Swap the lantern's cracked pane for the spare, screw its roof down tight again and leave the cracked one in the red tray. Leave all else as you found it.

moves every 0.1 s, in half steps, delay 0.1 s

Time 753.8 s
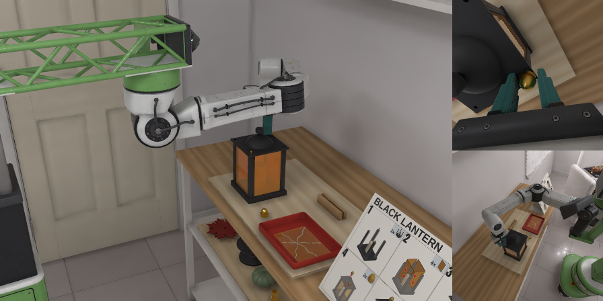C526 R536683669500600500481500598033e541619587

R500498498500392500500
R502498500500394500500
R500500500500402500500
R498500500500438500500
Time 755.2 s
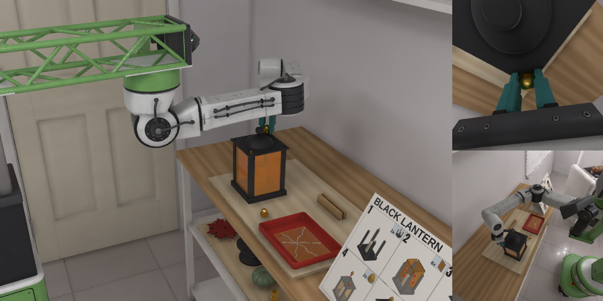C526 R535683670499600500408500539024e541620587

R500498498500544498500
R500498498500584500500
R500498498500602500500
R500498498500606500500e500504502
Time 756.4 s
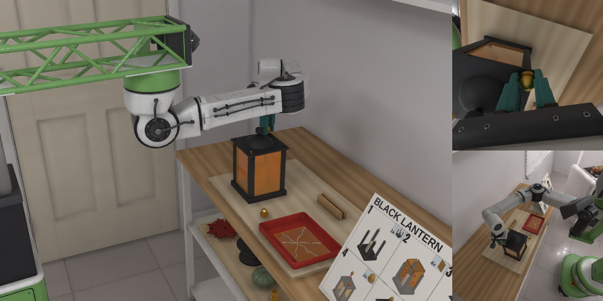C526 R535683669500600500579500561024e541618587

R500498500500606500500
R500498500500608500500
R500498500500608500500
R500498500500606500500
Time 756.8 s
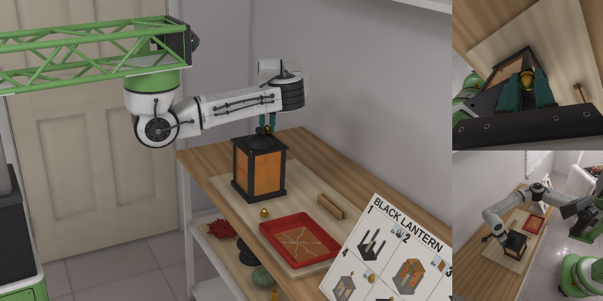C526 R535683669500600500600500496024e541617587

R500498500500606500500
R500498500500606502500
R500498500500606502500
R500498500500606500500
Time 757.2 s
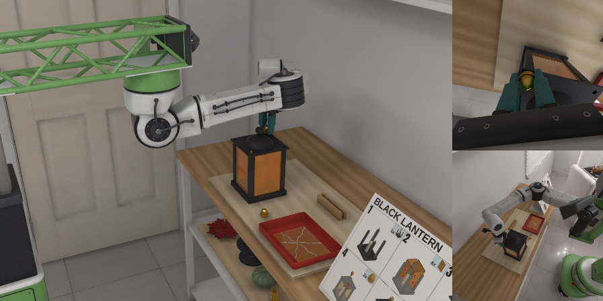C526 R535683669500600500561500421024e541615587

R500498500500606500500
R500498500500608500500
R500498500500608500500
R500498500500606500500
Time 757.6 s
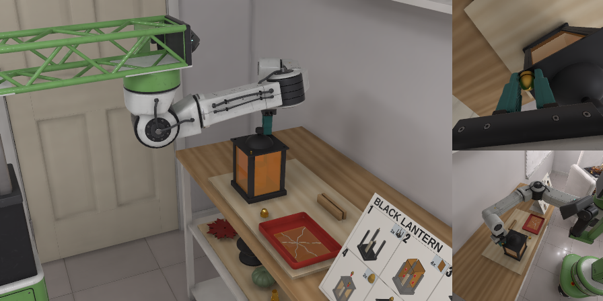C526 R535683669500600500486500401024e540614588

R500498500500606500500e500500500
R500498500500606500500
R500498498500606500500
R500498498500600500500
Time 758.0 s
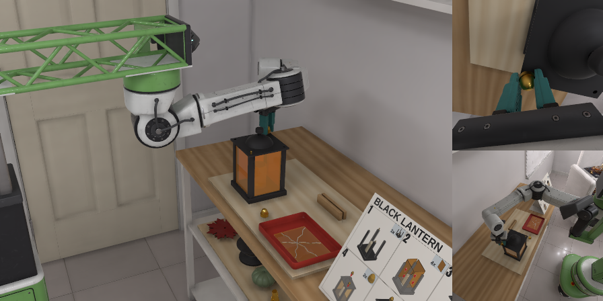C526 R535683670500600500427500432024e540613588

R500498498500564500500
hold
hold
hold
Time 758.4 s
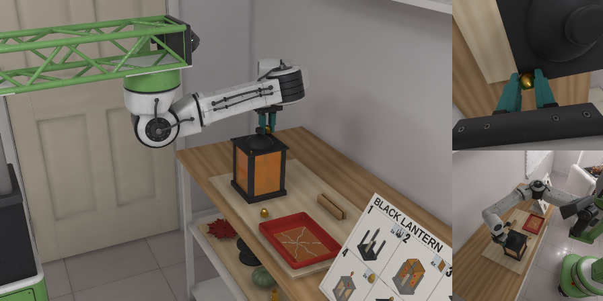C526 R535683670500600500407500464024e540612588

R500498498500500500515
R500498498500500500509
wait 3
R500500500
R500500500500476500500
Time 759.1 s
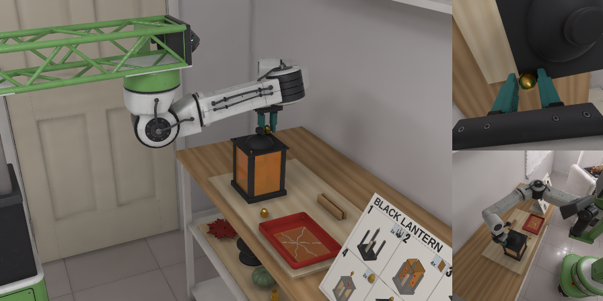C526 R535683669500600500407500464033e540612588

R500500500500434500500
R500500500500404500500
R500500500500394500500
R498498500500394500500
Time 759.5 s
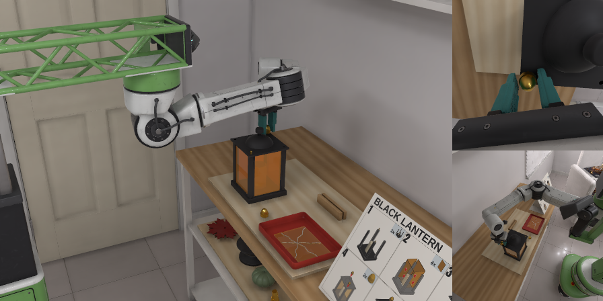C526 R536683669500600500436500423033e540613588

R500498500500394500500
R500500500500394500500
R500500500500394500500
R498500500500394500500
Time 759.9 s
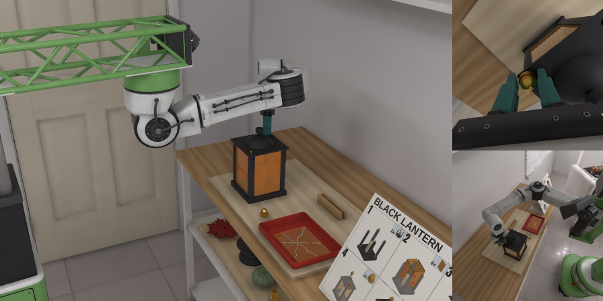C526 R536683669500600500499500400033e540615588

R500498498500394500500
R500498498500394500500
R500500500500394500500
R498500500500394500500
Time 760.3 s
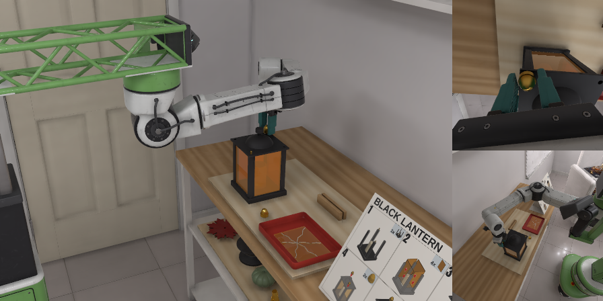C526 R536683669500600500570500429033e541616587

R498500500500394500500
R500498500500394500500
R500500500500394500500
R500500500500394500500
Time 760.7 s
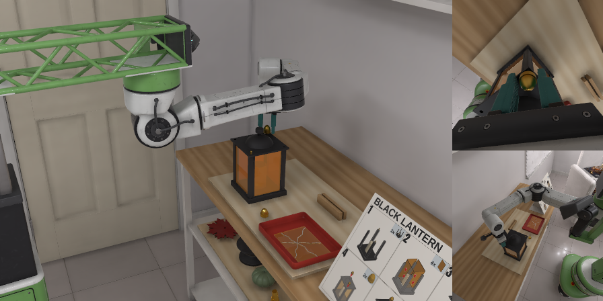C526 R535683669500600500600500509033e541617588

R500498500500394502500
R500498500500394502500
R500500500500394500500
R500500500500392500500
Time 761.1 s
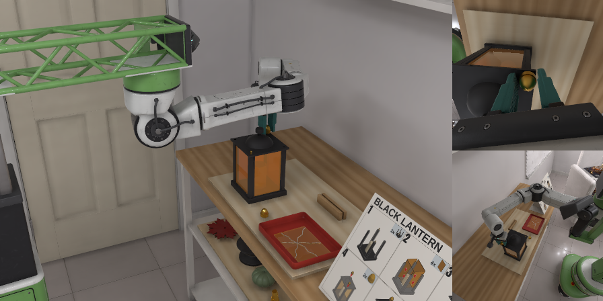C526 R535683669500600500564500577033e541618587

R498498500500392500500
R500498498500394500500
R500500498500394500500
R500500500500394500500
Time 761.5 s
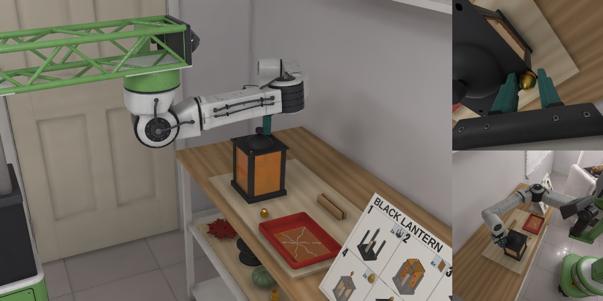C526 R535683669500600500491500600033e541619587

R500500500500394500500
R500498500500394500500
R500498500500394500500
R500500500500418500500
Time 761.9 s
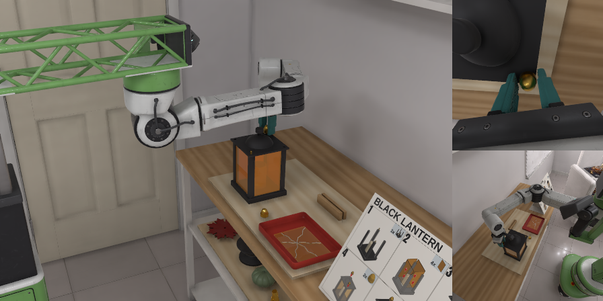C526 R535683669500600500430500571033e541620587

R500500500500458500500
hold
hold
hold
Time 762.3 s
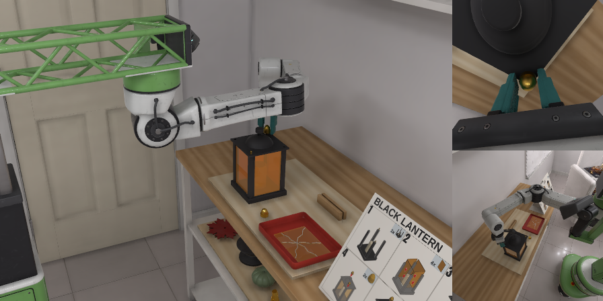C526 R536683669500600500408500540033e541620587

R498498500500502500467
hold
R500500500500500500500
hold
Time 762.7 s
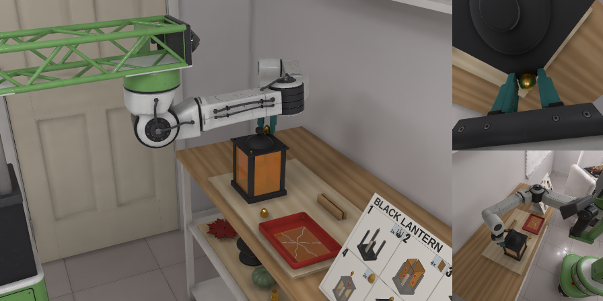C526 R535683669500600500409500541033e541620587

R500500498
hold
hold
hold
R500498498500524500500
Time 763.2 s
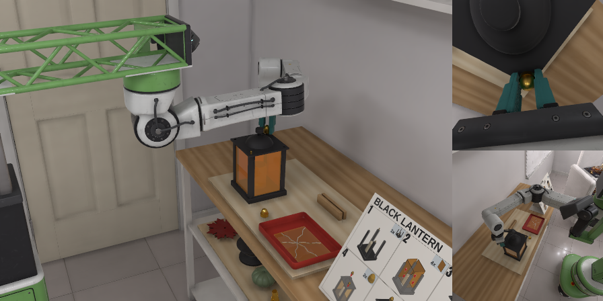C526 R535683670500600500408500540024e541620587

R500498498500566500500
R500498498500596500500
R500498498500606500500
R500498498500608500500
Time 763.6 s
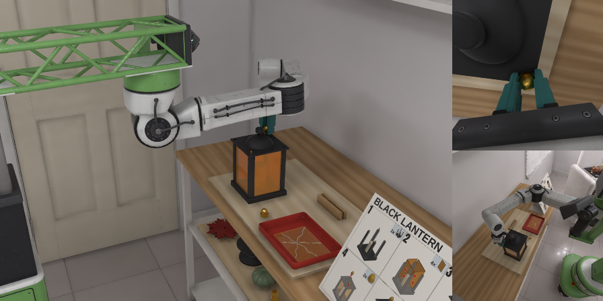C526 R535683669500600500447500585024e541619587

R500498500500610500500
R500498500500610500500e500502500
R500498500500608500500
R500498498500606500500
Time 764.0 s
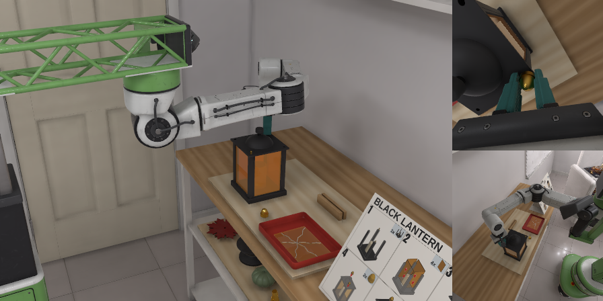C526 R536683669500600500525500597024e541619587

R500498500500608500500
R500498500500608500500
R500498500500608500500
R500498500500608500500
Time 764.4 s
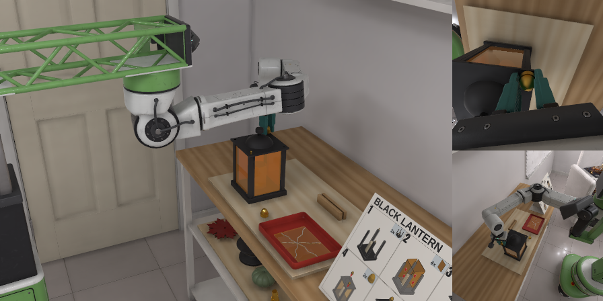C526 R535683669500600500586500550024e541618587

R500498500500608500500
R500498500500606500500
R500498500500606500500
R500498500500608500500
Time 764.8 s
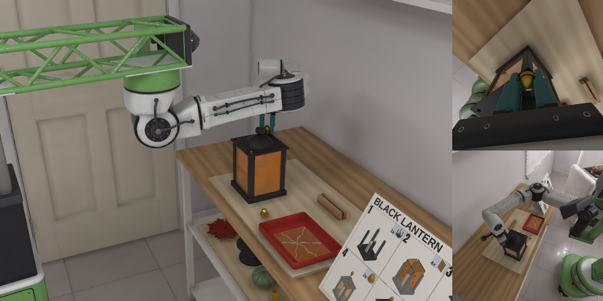C526 R535683669500600500597500474024e541617587

R500498500500608500500
R500498500500608500500
R500498500500608500500
R500498500500608500500
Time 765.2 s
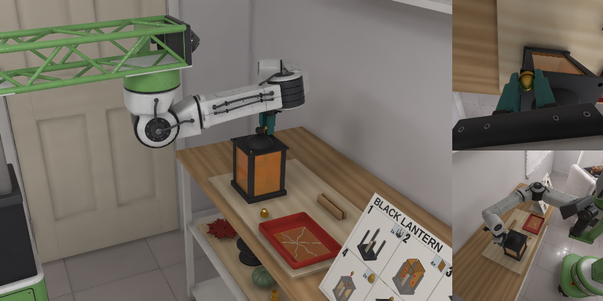C526 R535683669500600500549500413024e541615587

R500498500500608500500
R500498500500606500500
R500498500500606500500e500500500
R500498500500598500500
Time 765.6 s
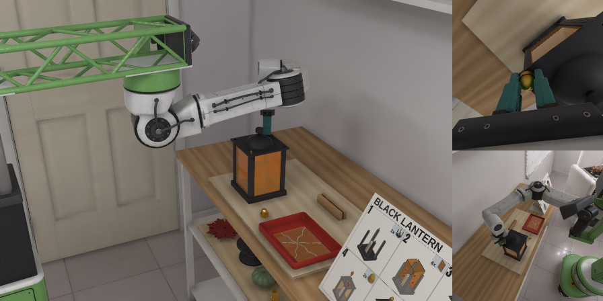C526 R535683669500600500482500402024e540614588

R500498500500580500500
R500498500500562500500
R500498500500550500500
R500498498500540500500
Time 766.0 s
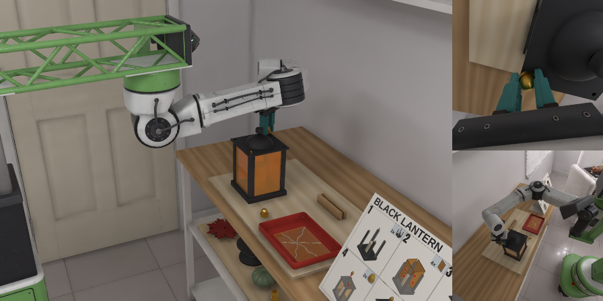C526 R535684669500600500433500425024e540614588

R500498498500530500500
R500498498500520500500
hold
hold
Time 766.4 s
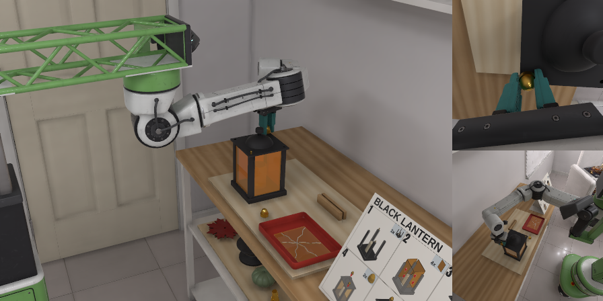C526 R535684669500600500421500439024e540613588

R500498500500502500518
hold
hold
hold
hold
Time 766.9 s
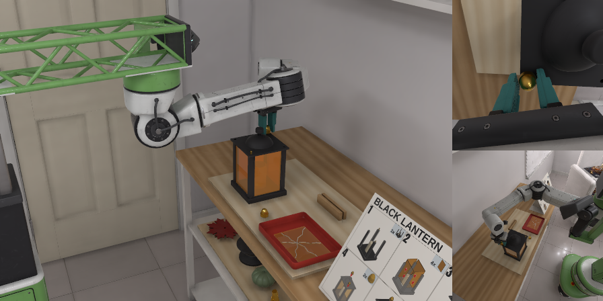C526 R535683669500600500421500439035e540613588

hold
R500496498
R498478498
R498452500
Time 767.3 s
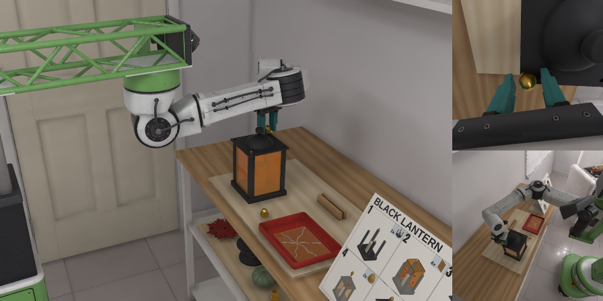C526 R535683669500600500420500440042e540613588

R500424500502498500500
R501410494505496495500
R499418474511490491500
R498440452518482484500
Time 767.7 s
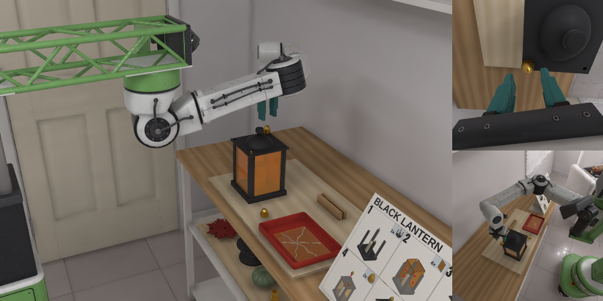C526 R535665667504600505423506437042e540602582

R500468425523474475500
R498486405524468471500
R494496394515464472500
R492500390503460477500
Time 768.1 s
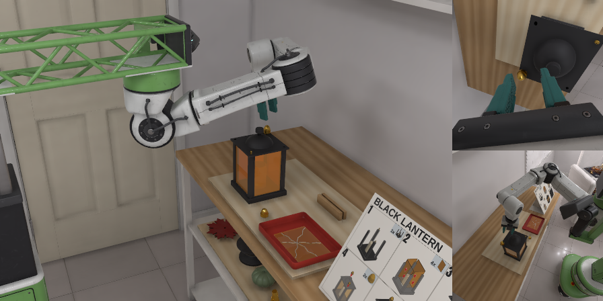C526 R535661651518596521439528426042e542595562

R492506390492456483500
R492516388484454486500
R490532392480454488500
R491548400478454489500
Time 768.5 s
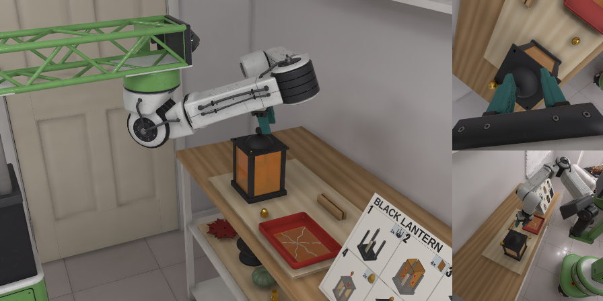C526 R533663628524595522470529409042e540592538

R493568414481454490500
R493584430481454492500
R493598448481454496500
R493606465480456503500
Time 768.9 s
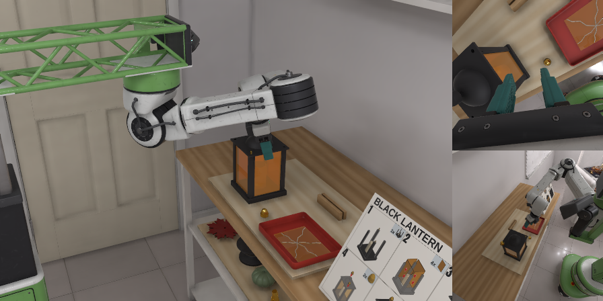C526 R532679611523596517505517401042e538597525

R493610479477462513500
R493610489477466521500
R493608493479470525500
R493598495483476522500
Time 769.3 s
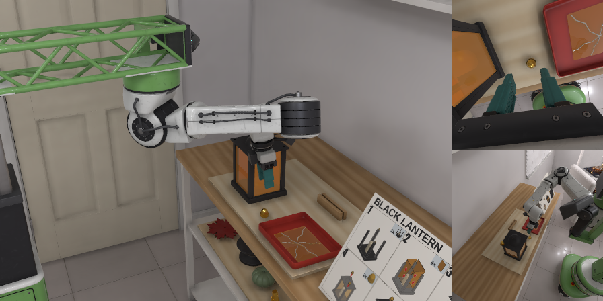C526 R531702607509599506531503405042e542611527

R496576499490486513500
R498550498495494505500
R500524498498498502500
hold
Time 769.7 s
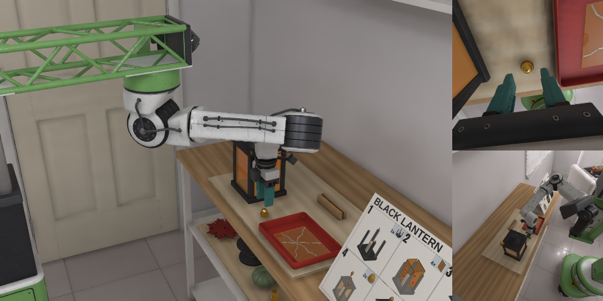C526 R530717606500600500540500408042e544622533

R500500500
hold
R500502500500500498494
R498516500
R498534500
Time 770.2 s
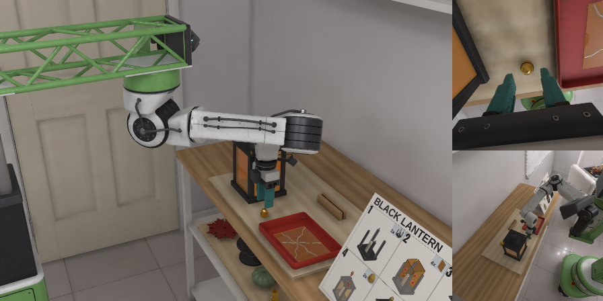C526 R530719606500600500540500408042e544624533

R498542500500500500504
R500542502
R500536500
R500528500
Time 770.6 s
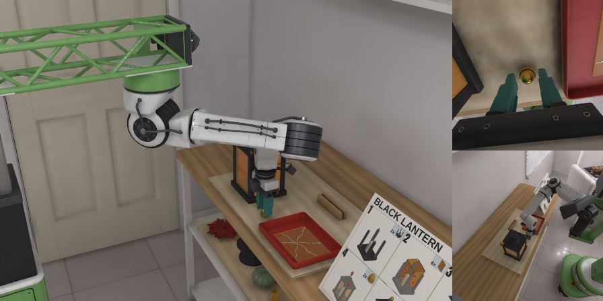C526 R530727606500600500540499408036e544629535

R500516500
hold
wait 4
R500500500500500500464
hold
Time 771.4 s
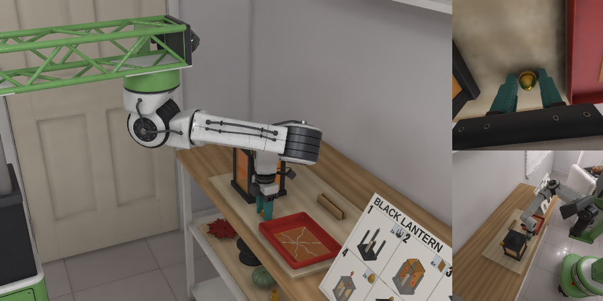C526 R530730606500600500540500408036e544632535

hold
hold
hold
hold
hold
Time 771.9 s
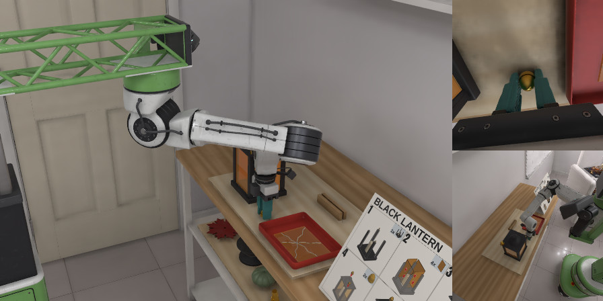C526 R530730606500600500540500408024e544632535

hold
R500488500
R500468500
R500442500504494498500
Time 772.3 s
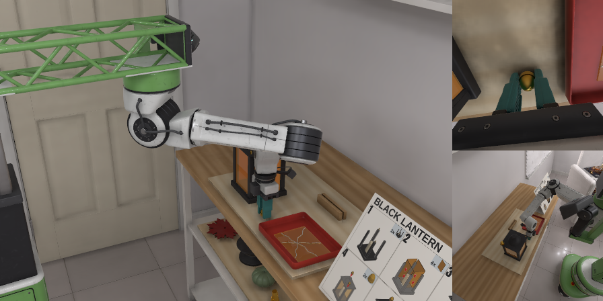C526 R530727606500600500540500408024e544630535

R502418500507482491500
R504404503510468481500
R507398505511456472500
R505396505510446470500
